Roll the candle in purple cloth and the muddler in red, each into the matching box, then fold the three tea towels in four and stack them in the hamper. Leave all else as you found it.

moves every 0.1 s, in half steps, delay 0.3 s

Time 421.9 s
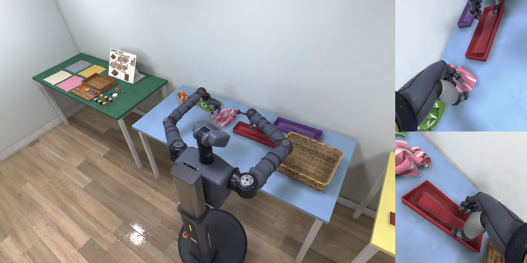C544 R573805567500600500549500587048t515515624i521578625m504579625r488578622l472580609e598763474 L507797604492600498403491476012t515472625i515434625m506457574r490460566l478461559e426778564

R478482468500502500500
R485490480e504484493
Re500492500
hold
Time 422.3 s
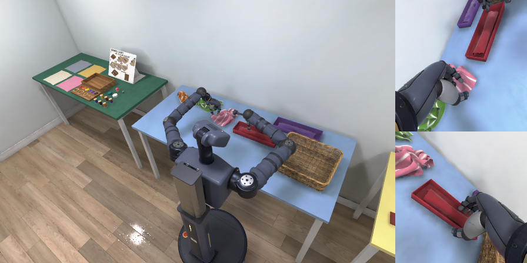C544 R567798558500600500551500586048t515515624i521578625m504579625r488578622l472580609e601760470 L507797604492600498403491476012t515472625i515434625m506457574r490460566l478461559e426778564

hold
hold
hold
B500500502
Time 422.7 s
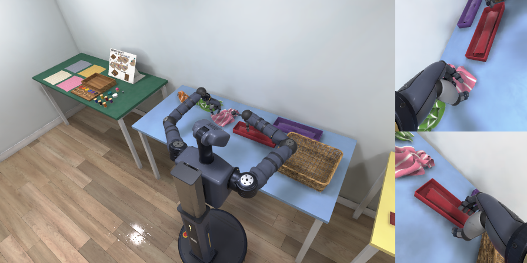C544 R565797556500600500552500586048t515515624i521578625m504579625r488578622l472580609e601759470 L507797604492600498403491476012t515472625i515434625m506457574r490460566l478461559e425778564

B500500506
B500500514
B500500522
L497500500 B500500529
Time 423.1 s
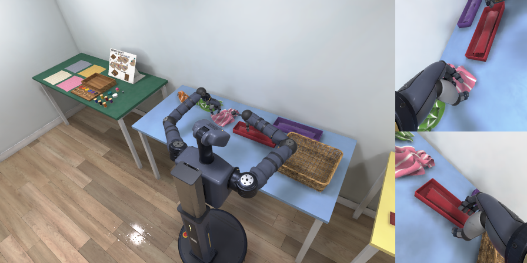C544 R565797556500600500551500586048t515515624i521578625m504579625r488578622l472580609e601759470 L507797604491600498403491475012t515472625i515434625m506457574r490460566l478461559e425778564

B500500535
L497500500 B500500542
B500500549
R497498500 B500500555
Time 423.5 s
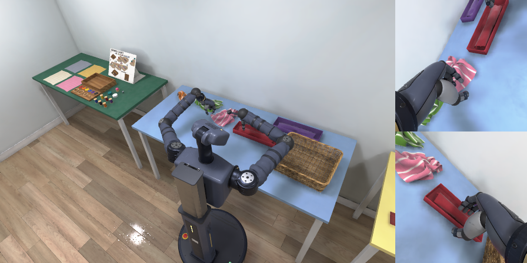C544 R556797562500600500545500589048t515515624i521578625m504579625r488578622l472580609e599759477 L495797605492600497405491469012t515472625i515434625m506457574r490460566l478461559e418778561

L497500500 B500500560
B500500564
B500500569
R500500500 B500500573
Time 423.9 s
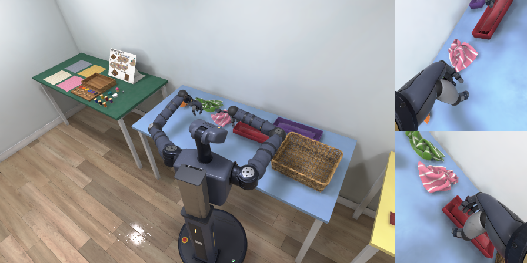C544 R537797572500600500531500595048t515515624i521578625m504579625r488578622l472580609e592759493 L470797605492600496411491455012t515472625i515434625m506457574r490460566l478461559e401778550

L499498499 B500500577
R497500500 B500500580
B500500582
B500500584
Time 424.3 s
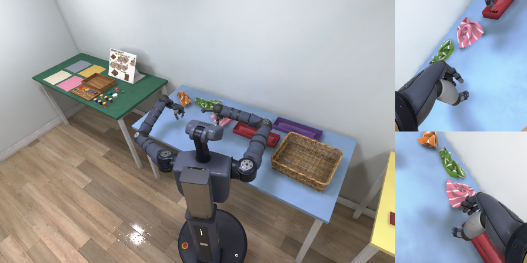C544 R507797580500600500511500599048t515515624i521578625m504579625r488578622l472580609e578759515 L435797599493600494423491437012t515472625i515434625m506457574r490460566l478461559e380778532

B500500585
B500500585
B500500585
B500500585
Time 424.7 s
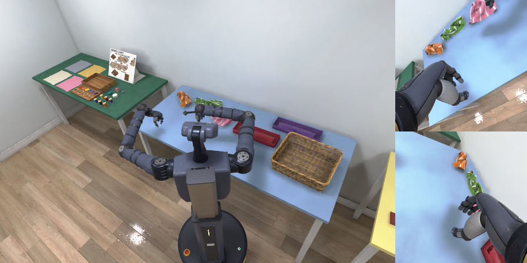C544 R471797582500600500486500599048t515515624i521578625m504579625r488578622l472580609e556759536 L396797583495600493440491420012t515472625i515434625m506457574r490460566l478461559e360778504

B500500583
B500500580
L501500499 B500500578
B500500575
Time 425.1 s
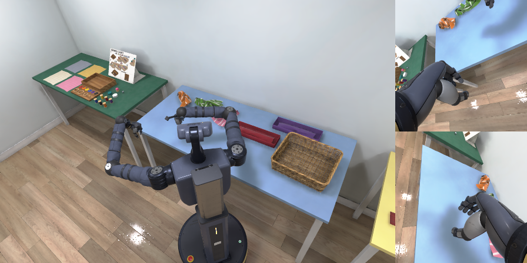C544 R435797575500600500461500592048t515515624i521578625m504579625r488578622l472580609e529759552 L362797557497600492462491408012t515472625i515434625m506457574r490460566l478461559e347778471

B500500570
B500500565
R503500500 B500500561
B500500556
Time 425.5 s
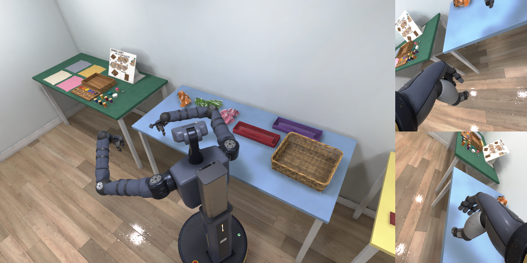C544 R405797561500600500441500581048t515515624i521578625m504579625r488578622l472580609e501759560 L338797526499600491485491402012t515472625i515434625m506457574r490460566l478461559e343778439

L501500501 B500500550
R501500501 B500500543
B500500536
L503498503 B500500530
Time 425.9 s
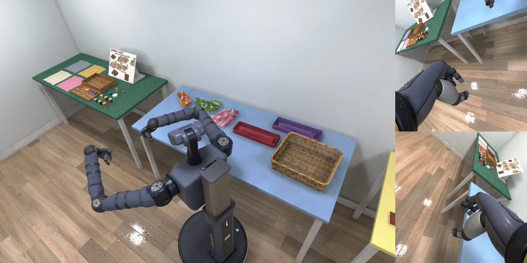C544 R384797545500600500428500569048t515515624i521578625m504579625r488578622l472580609e478759561 L325797499500600491502491400012t515472625i515434625m506457574r490460566l478461559e345778413

B500500523
R501498501 B500500516
R503500503 L500500503 B500500508
R503500503 B503500502
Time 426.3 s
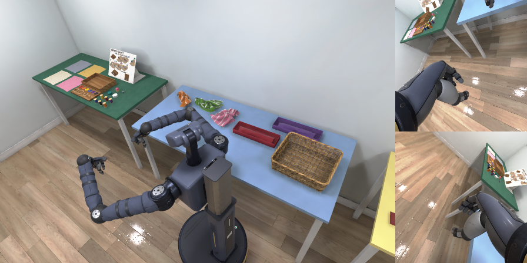C544 R374797535500600500421500561048t515515624i521578625m504579625r488578622l472580609e464759560 L319797483501600491513491401012t515472625i515434625m506457574r490460566l478461559e349778398

B510500499
B521500499
B532500500
B543500500
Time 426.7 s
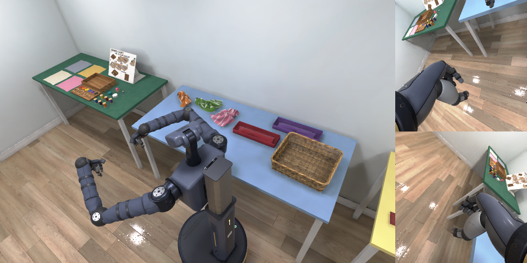C544 R371797533500600500420500560048t515515624i521578625m504579625r488578622l472580609e460759560 L318797480501600492515491401012t515472625i515434625m506457574r490460566l478461559e350778394

B551500500
B558500500
B563500500
B566500500
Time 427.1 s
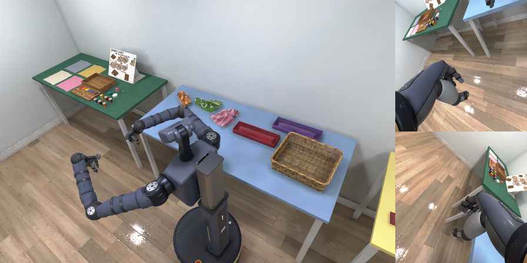C544 R360797543500600500420500560048t515515624i521578625m504579625r488578622l472580609e451759569 L307797490501600492515491401012t515472625i515434625m506457574r490460566l478461559e340778403

B567500500
B566500500
B563500500
B558500500
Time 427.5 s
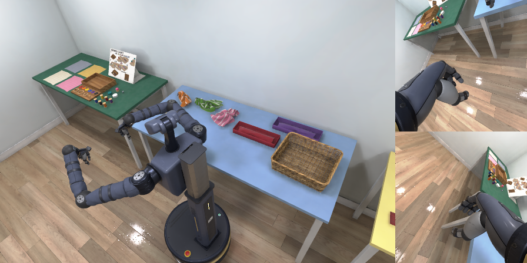C544 R340797562500600500420500560048t515515624i521578625m504579625r488578622l472580609e431759586 L286797509501600491515491401012t515472625i515434625m506457574r490460566l478461559e320778421

B551500500
B542500500
B532500500
B521500500
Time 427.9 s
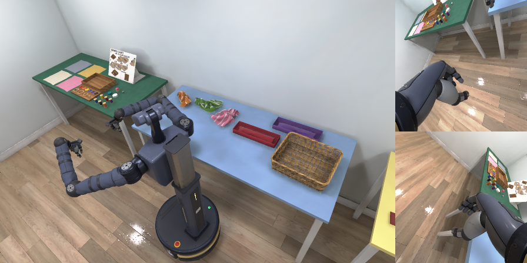C544 R320797579500600500420500560048t515515624i521578625m504579625r488578622l472580609e411759605 L266797526502600491515491401012t515472625i515434625m506457574r490460566l478461559e300778439

B510500500
B502500498
B500500492
B500500484
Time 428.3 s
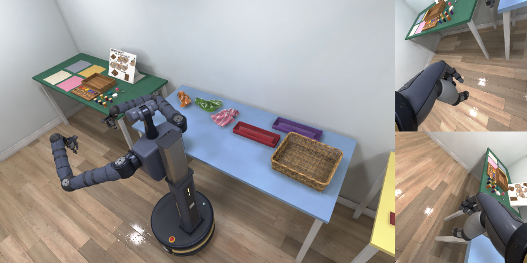C544 R310798588500600500420500560048t515515624i521578625m504579625r488578622l472580609e400759614 L257798535502600491515491401012t515472625i515434625m506457574r490460566l478461559e289778449

B501500476
R500502506 L500502506 B502500469
B502500462
B502500456
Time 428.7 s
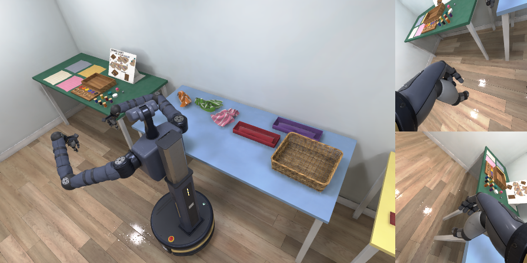C544 R314797590500600500422500562048t515515624i521578625m504579625r488578622l472580609e402759615 L259797539501600492512491401012t515472625i515434625m506457574r490460566l478461559e288778452

R503498500 B503500450
R503498500500502500500 L501498501 B504500445
R501500501 B504500439
B504500434
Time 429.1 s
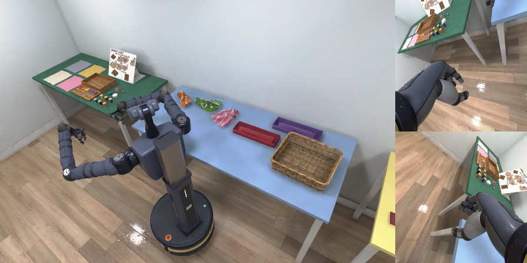C544 R326797603500600500430500571048t515515624i521578625m504579625r488578622l472580609e415759617 L265797559500600491500491400012t515472625i515434625m506457574r490460566l478461559e284778467

B504500429
R503500500 L503498500 B504500426
B504500422
L501500501 B505500420
